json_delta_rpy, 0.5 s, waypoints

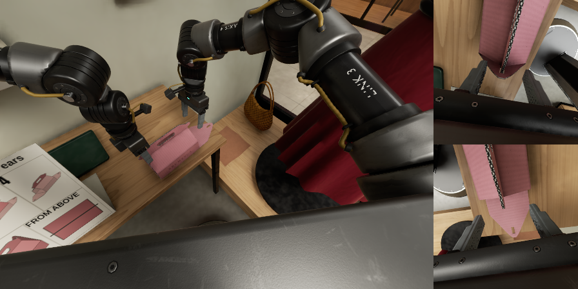R 555 30 117, -13 16 -98, 78 63 0, 78. L 414 200 133, 0 0 -100, -78 -63 0, 62. Base. Camera 118 -9 600, 54 -7 -84, -13 -99 0

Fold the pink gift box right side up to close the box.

{"right": {"position": {"x": 45.7, "y": -55.5, "z": -67.4}, "rotation": {"roll": -8.3, "pitch": -6.7, "yaw": 0.5}}, "left": {"position": {"x": 25.1, "y": -29.3, "z": -14.5}, "rotation": {"roll": 0.1, "pitch": -0.1, "yaw": 0.0}, "grip": 0.20}}
